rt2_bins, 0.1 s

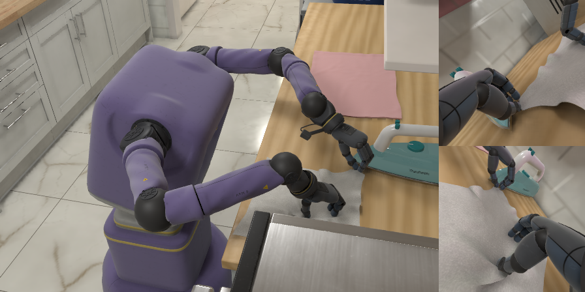R 628 -333 915, 0 1 -100, 88 48 0, 47, tips 19 11 106, 26 74 107, 7 74 107. L 712 -143 920, 36 -17 -92, -82 41 -40, 3, tips 18 -30 105, 26 -49 107, 7 -49 107. Camera 656 -1144 1730, -25 76 -61, 96 27 -6

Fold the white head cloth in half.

0 129 131 128 128 128 128 47 127 128 128 128 130 128 128 128 128 128 128 128 128 128 128 225 127 128 128 128 128 128 128 128 128
